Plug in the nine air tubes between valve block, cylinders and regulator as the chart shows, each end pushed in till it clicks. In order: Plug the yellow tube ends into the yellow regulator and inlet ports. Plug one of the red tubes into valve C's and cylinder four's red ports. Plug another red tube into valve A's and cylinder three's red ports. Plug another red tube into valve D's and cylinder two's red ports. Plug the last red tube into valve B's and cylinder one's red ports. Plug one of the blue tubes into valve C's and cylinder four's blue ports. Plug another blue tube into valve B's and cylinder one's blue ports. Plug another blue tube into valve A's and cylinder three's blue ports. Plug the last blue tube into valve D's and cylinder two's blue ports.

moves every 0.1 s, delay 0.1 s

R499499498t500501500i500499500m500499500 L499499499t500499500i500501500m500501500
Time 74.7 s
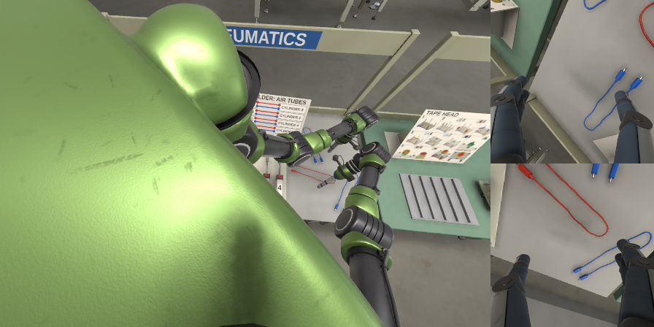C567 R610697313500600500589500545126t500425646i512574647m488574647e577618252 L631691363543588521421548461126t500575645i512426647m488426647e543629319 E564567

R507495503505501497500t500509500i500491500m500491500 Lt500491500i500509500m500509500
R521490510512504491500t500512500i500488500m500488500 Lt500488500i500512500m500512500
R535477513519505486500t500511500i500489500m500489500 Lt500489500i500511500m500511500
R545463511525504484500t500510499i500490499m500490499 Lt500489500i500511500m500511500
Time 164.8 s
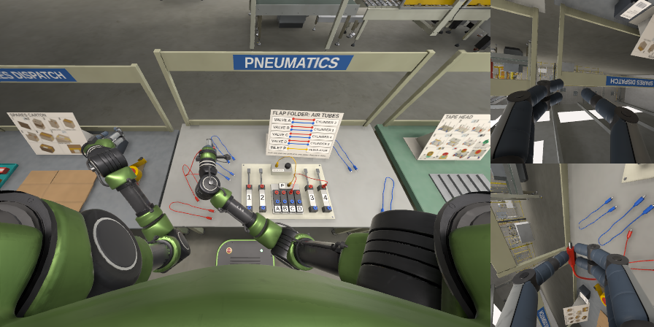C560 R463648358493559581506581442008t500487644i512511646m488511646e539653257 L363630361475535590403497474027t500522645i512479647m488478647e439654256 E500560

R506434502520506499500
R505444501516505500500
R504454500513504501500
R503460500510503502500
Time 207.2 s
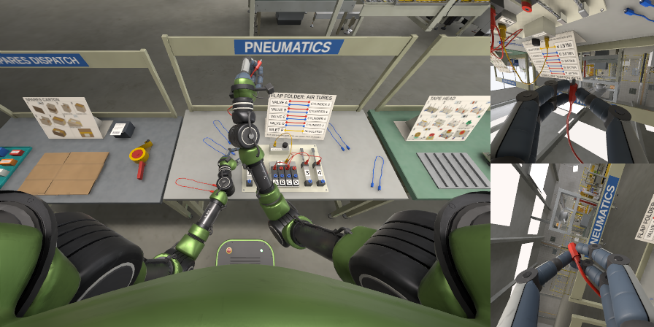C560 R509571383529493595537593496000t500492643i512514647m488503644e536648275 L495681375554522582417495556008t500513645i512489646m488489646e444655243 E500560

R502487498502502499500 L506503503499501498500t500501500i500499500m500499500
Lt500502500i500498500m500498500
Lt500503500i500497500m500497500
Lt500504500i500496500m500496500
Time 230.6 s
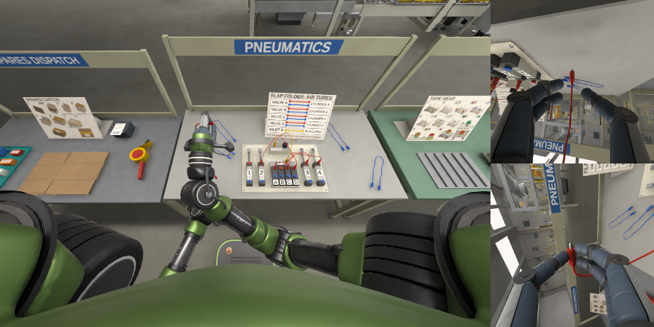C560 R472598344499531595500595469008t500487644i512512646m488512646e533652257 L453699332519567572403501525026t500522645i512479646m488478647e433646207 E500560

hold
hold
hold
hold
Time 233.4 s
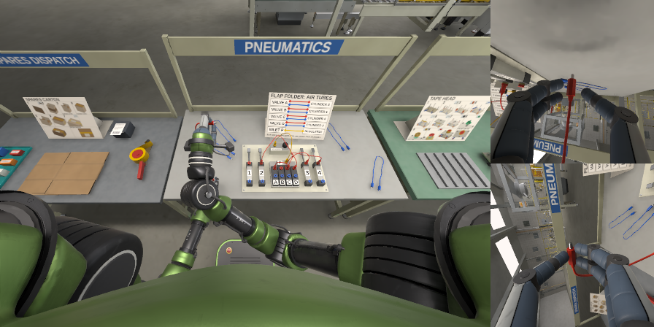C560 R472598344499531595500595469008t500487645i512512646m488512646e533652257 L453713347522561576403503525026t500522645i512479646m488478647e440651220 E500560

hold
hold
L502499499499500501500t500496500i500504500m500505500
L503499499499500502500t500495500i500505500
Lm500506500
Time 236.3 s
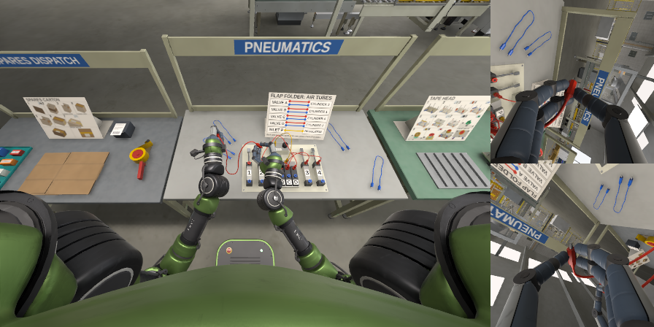C560 R516641352468530590432559456008t500487645i512512646m488512646e571652226 L474623359496537593492407537000t500509644i512487647m488496645e437654231 E500560

R493557504493497526500 L525424502519496532500
R486557503492496526500 L526424501519494530500
R480556503492496525500 L526425500519492526500
R476554502492496524500 L527425500519490523500
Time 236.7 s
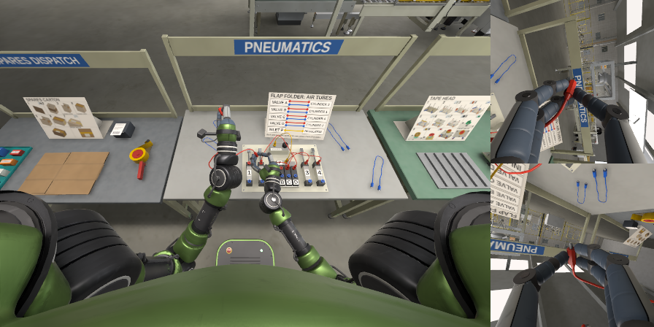C560 R513662353456526586419531449008t500487645i512512646m488512646e571651223 L483596360482511598528405516000t500508643i512486647m488497644e444655244 E500560

R475548501492496520500 L527428499518490519500
R477541500493496516500 L525433499516491515500
R481531500494497512500 L521444498513493511500
R485524499495497508500t500510496i500491496m500491496 L515457498510494507500
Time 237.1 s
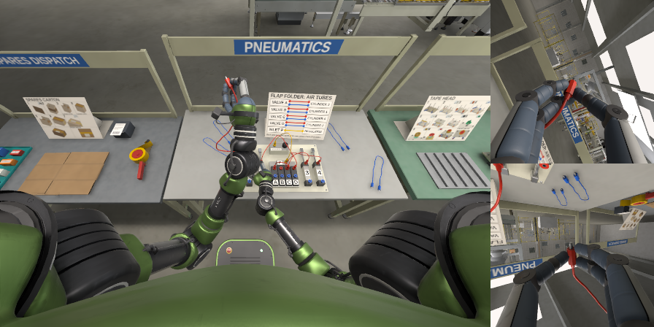C560 R505678354446521582417506444008t500487645i512512646m488512646e568653227 L492571360470486594548412502000t500508643i512486647m488497644e456654258 E500560

R490514499t500504499i500497499m500497499 L509474497
Rt500499500i500501500m500501500
Rt500498500i500502500m500502500
R500500498500500500500t500497500i500503500m500503500
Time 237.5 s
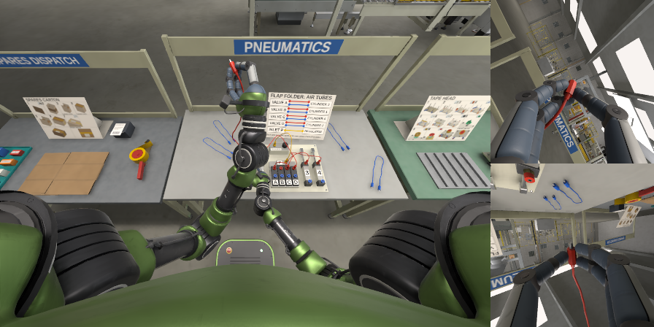C560 R502683354444521580418500442011t500485645i512513646m488513646e567653230 L495562359467479592551414499000t500508643i512486647m488497644e463652265 E500560

Rt500496500i500504500m500504500
R500499499t500494500i500506500m500507500
Ri500506500
Rt500496500 L499499499
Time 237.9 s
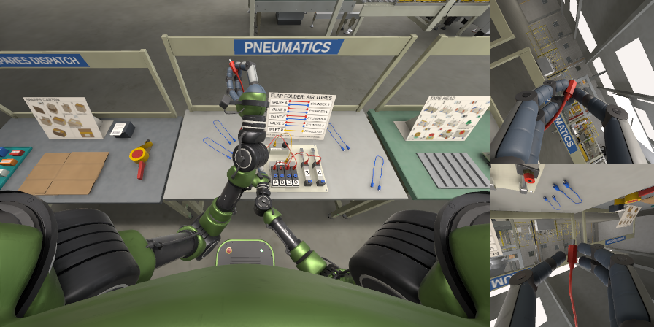C560 R502683354444521580418500442020t500481645i512518646m488518646e567653230 L495562359467478592551414498000t500508643i512486647m488497644e463652265 E500560

hold
hold
hold
R501499497
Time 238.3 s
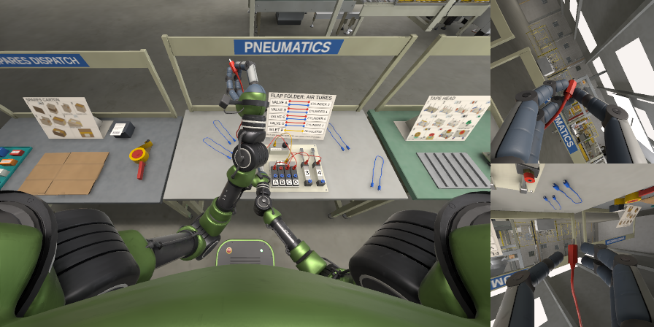C560 R502683354444521580418500442026t500478645i512521646m488521646e567653230 L495562359467479592551414498000t500508643i512486647m488497644e463652265 E500560

R504497492499500499500
R507493488498501498500
R507490487495503494500
R506488490491504490500
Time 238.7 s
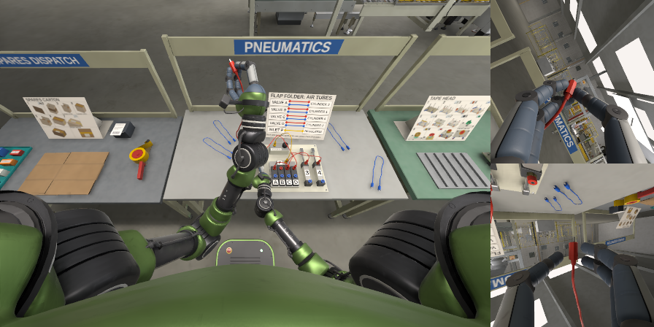C560 R504682351445523580418500443026t500478645i512521646m488521646e569653228 L495562359467479592551414498000t500508643i512486647m488497644e463652265 E500560

R503488492487504488500
R502488495485503487500
R500488496483502488500
R500488497481500489500
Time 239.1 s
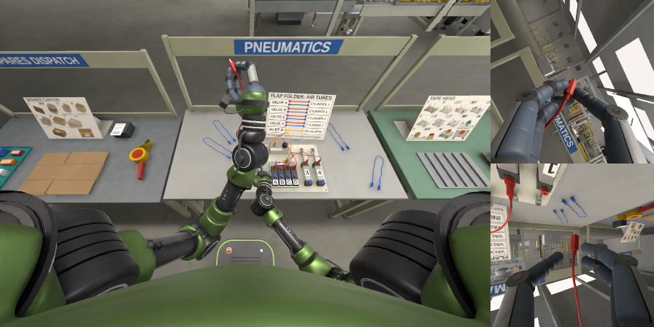C560 R505678349453542577416504446026t500478645i512521646m488521646e570652228 L495562360467479592551414498000t500508643i512486647m488497644e463652265 E500560

R500487497481498491500
R500486497482496492500
R500489498487496494500
R500493498492497496500
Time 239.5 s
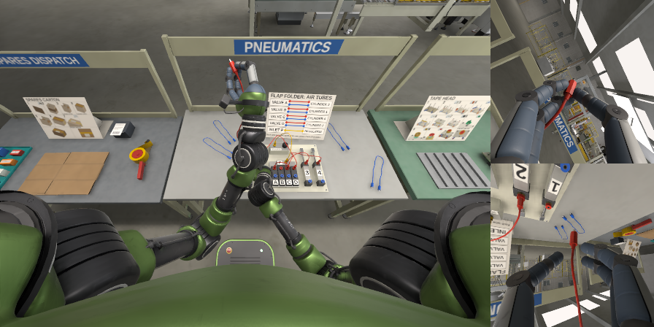C560 R506675348457563565417501444026t500478645i512521646m488521646e566654233 L495562359467479592551414498000t500508643i512486647m488497644e463652265 E500560

hold
hold
hold
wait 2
R498500499 L499500499
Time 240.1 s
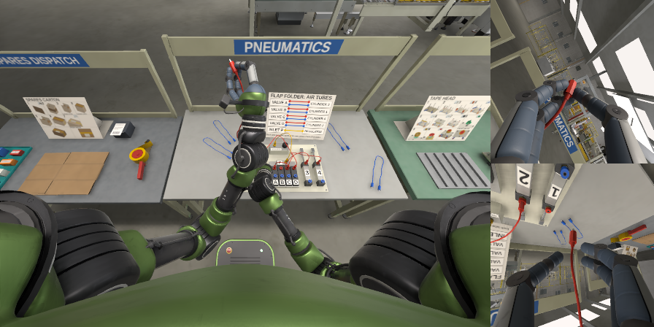C560 R506674348457567561418500442026t500478645i512521646m488521646e564654235 L495562359467479592551414498000t500508643i512486647m488497644e463652265 E500560

L498500499
hold
R499499499
L499499498
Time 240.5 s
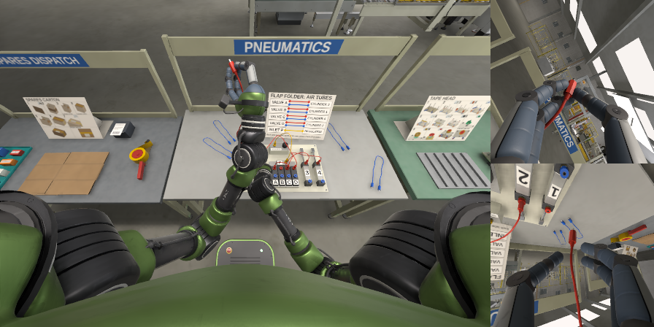C560 R505674348457567561418500442026t500478645i512521646m488521646e564654235 L495562359467479592551414498000t500508643i512486647m488497644e463652265 E500560

hold
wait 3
R501507498505500506500
R501514497510500513500
R500520498513500518500
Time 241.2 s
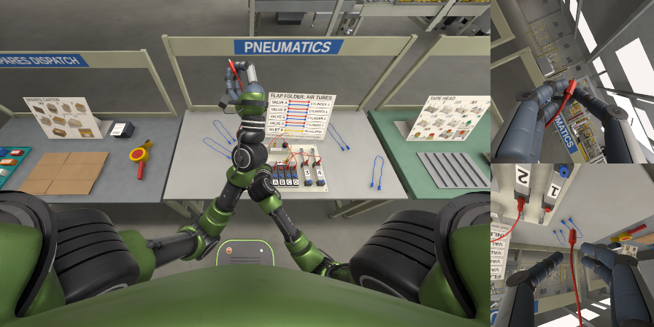C560 R505674348456565562418500442026t500478645i512521646m488521646e564654234 L495562359467479592551414498000t500508643i512486647m488497644e463652265 E500560

R498518500512500518500
R495515504508499513500
R493511506
R494507506
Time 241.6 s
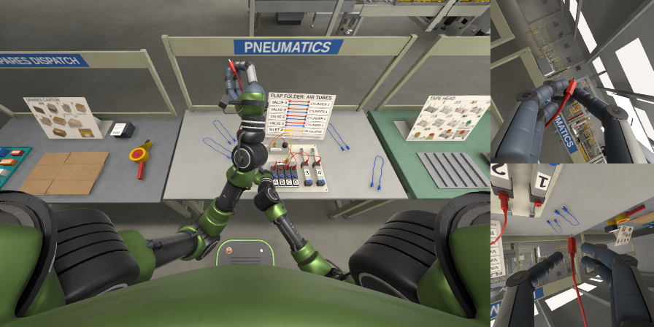C560 R504680349445547569419491442026t500478645i512521646m488521646e568653228 L494562359467478592551414498000t500508643i512486647m488497644e463652265 E500560

R496503503
hold
R499499499
hold
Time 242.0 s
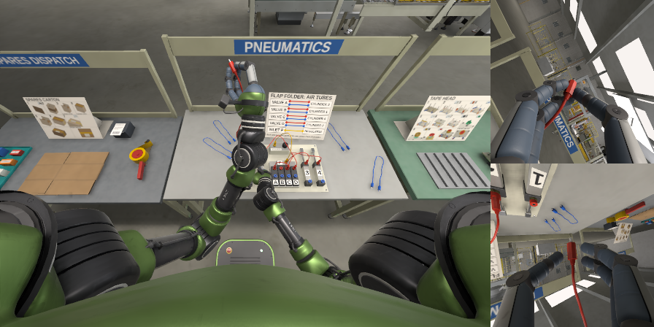C560 R503682350444545569420490441026t500478645i512521646m488521646e567653228 L495562359467479592551414498000t500508643i512486647m488497644e463652264 E500560

hold
hold
hold
hold
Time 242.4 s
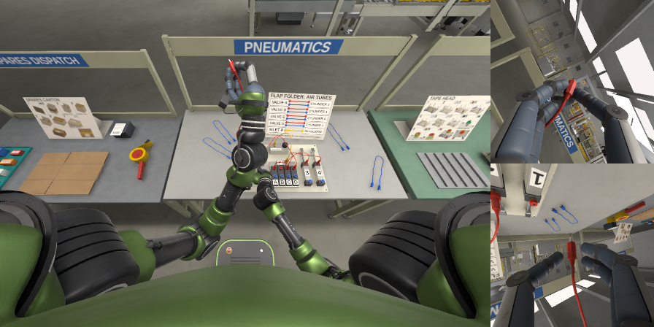C560 R503682350444545569420490441026t500478645i512521646m488521646e567653229 L495562359467479592551414498000t500508643i512486647m488497644e463652265 E500560

hold
hold
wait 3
Rt500504500i500496500m500496500
R500500498501501500500
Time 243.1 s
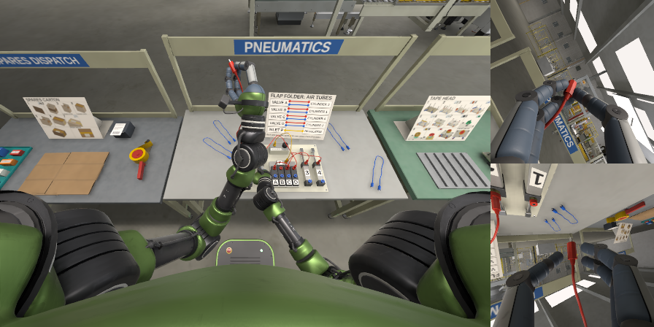C560 R503682350444545569420490441026t500478645i512521646m488521646e567653229 L495562359467479592551414498000t500508643i512486647m488497644e463652265 E500560

Rt500504500i500496500
Rt500504500i500496500m500496500
Rt500504500i500496500m500496500
R499499499t500504500i500496500m500496500
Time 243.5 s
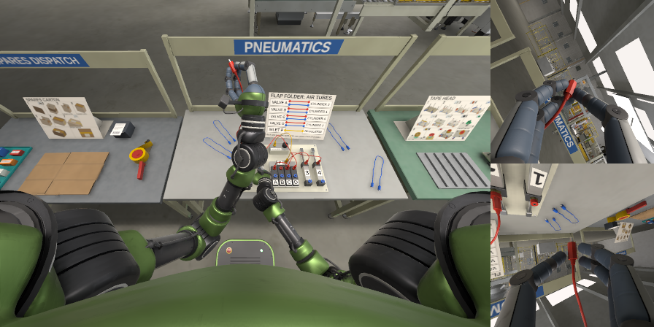C560 R503682350444544570419491442016t500483645i512516646m488516646e567653229 L495562359467479592551414498000t500508643i512486647m488497644e463652265 E500560

Rt500504500i500496500m500496500
Rt500504500i500496500m500496500
Rt500504500i500496500m500496500
Rt500499500i500500501m500495500
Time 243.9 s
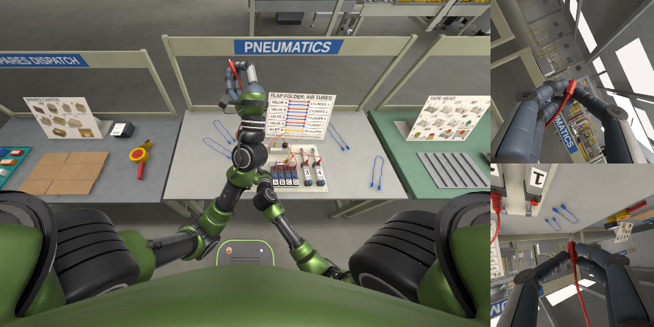C560 R503682350444545570419491442009t500487645i512513647m488512647e567653229 L495562359467479592551414498000t500508643i512486647m488497644e463652265 E500560

Rt500504499i500497499m500497499
Rt500510495i500492496m500493496
Rt500516492i500488494m500491495
Rt500511495i500492497m500493497 B500495500
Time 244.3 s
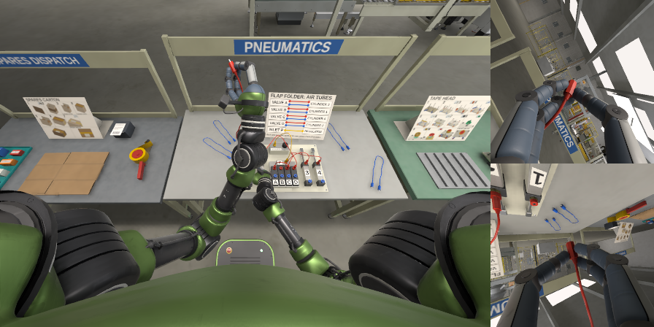C560 R503682350444544570419491442006t500488645i512512647m488510646e567653229 L495562359467479592551414498000t500508643i512486647m488497644e463652265 E500560

Ri500491497m500493497 B500484500
B500469501
Rt500510496m500492497 B500457501
Ri500490496 B500450501
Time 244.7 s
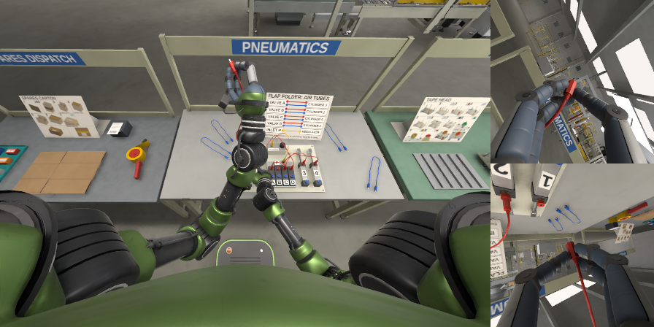C560 R505682350445545570419491442004t500490644i512512646m488510646e569653229 L495562359467479592551414498000t500508643i512486647m488497644e464652265 E500560

Rt500511496 B500451501
B500458501
Rt500511495 B500472501
Ri500489495m500491496 B500488500
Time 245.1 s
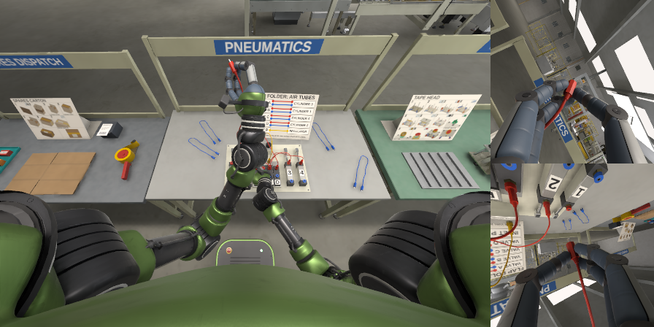C560 R501682350444544570419490442004t500490644i512512647m488510646e562653229 L494562359467478592552415498000t500508643i512486647m488497644e458652265 E500560

Rt500512494m500490496
hold
Rt500512494i500488495
R505500499500500500500
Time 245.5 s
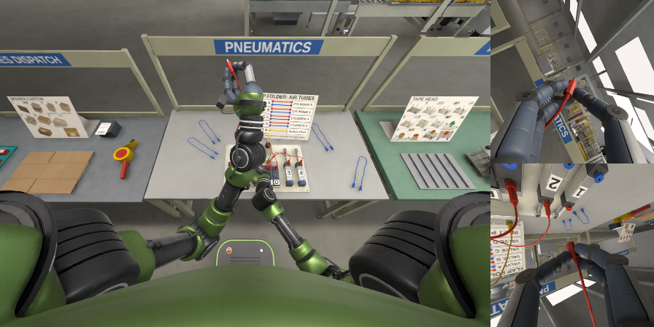C560 R503682350444545570419491442003t500490644i512512646m488510646e569653229 L494562359467479592551414498000t500508643i512486647m488497644e464652264 E500560

Rt500513494m500489496
Ri500487495
hold
Rm500489495
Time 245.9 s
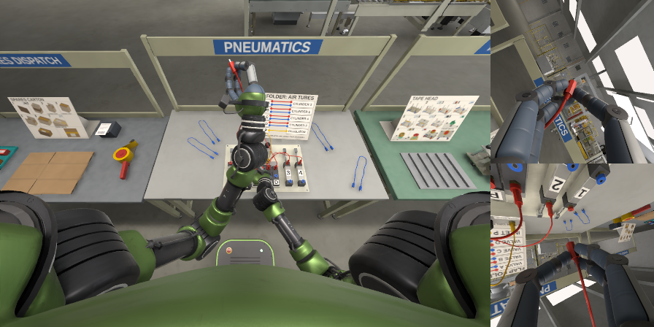C560 R503682350444545570419491442003t500491644i512512646m488510646e566653229 L494562359467478592552414498000t500508643i512486647m488497644e462652265 E500560

hold
hold
hold
hold
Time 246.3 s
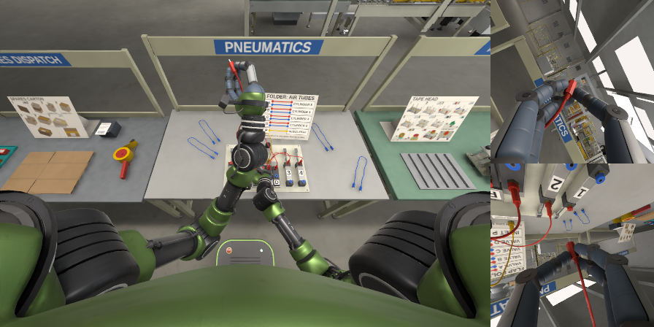C560 R503682350444545570419491442003t500490644i512512647m488509646e568653229 L495562359467479592551414498000t500508643i512486647m488497644e464652265 E500560

R507497507490505500500 L494515504492503490500
R511494514479508501500 L487531510484505480500
R513491519470508502500 L480546516478507472500
R512492519467505503500 L477552519475506469500
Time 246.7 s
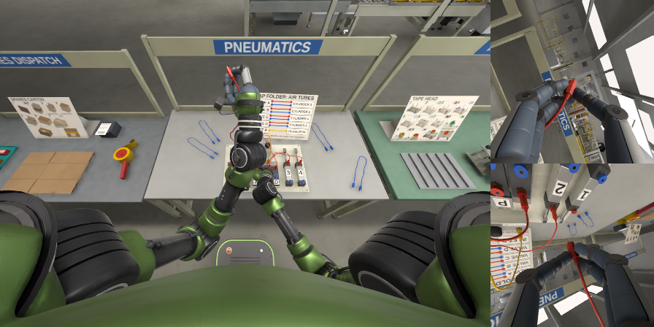C560 R505681354448554566416482449003t500491644i512512647m488509646e564654232 L492569362469493595539408506000t500508643i512486647m488497644e462652265 E500560

R512492519467500504500 L476554520473504468500
R513493518467496505500 L477555520471503468500
R513494517468491506500 L478556520471501469500
R513494516469488507500 L478556520470499469500
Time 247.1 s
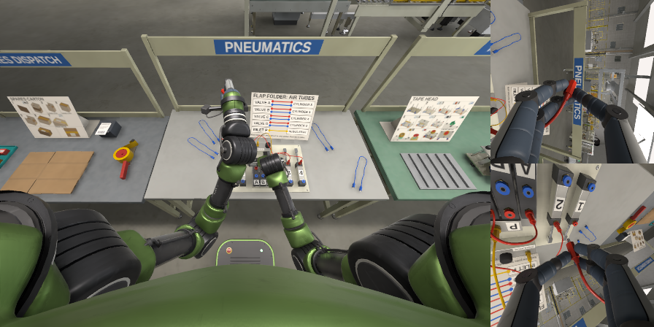C560 R511680359445573540417460460003t500491644i512512647m488509646e555655249 L484590369480534592503407536000t500508643i512486647m488497644e461652266 E500560

R512495515470486507500 L477557521469497471500
R510495514471485508500 L476557522467496472500
R509497513471485508500 L476557522466495474500
R508497512472485509500 L476555522465494475500
